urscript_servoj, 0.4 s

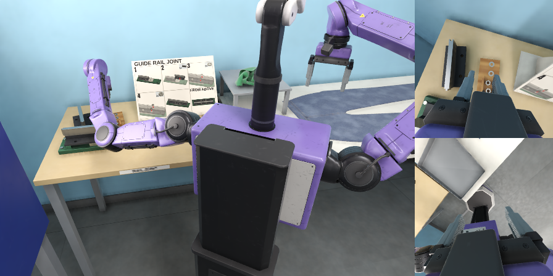R joints 158 38 69 106 101 126 -162, 336 -125 1168, 0 0 -100, 0 -100 0, 94. L joints 148 115 72 78 -93 -102 31, 315 826 958, 40 41 -82, 67 -74 -4, 42. Torso joints 652. Base. Camera -576 -134 1527, 75 35 -56, 42 -91 -1
servoj([2.7590, 0.6704, 1.1980, 1.8451, 1.7643, 2.1953, -2.8251]) # right
rq_move(0) # right
servoj([2.5917, 2.0091, 1.2644, 1.3579, -1.6312, -1.7742, 0.5343]) # left
rq_move(140) # left
set_torso([0.652])
set_base([0.000, 0.000, 0.0000])

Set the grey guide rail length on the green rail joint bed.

servoj([2.7596, 0.6691, 1.1973, 1.8429, 1.7636, 2.1972, -2.8273]) # right
servoj([2.6327, 1.8951, 1.1643, 0.8626, -1.7086, -1.3239, 0.1616]) # left
set_base([0.000, 0.000, 0.0001])
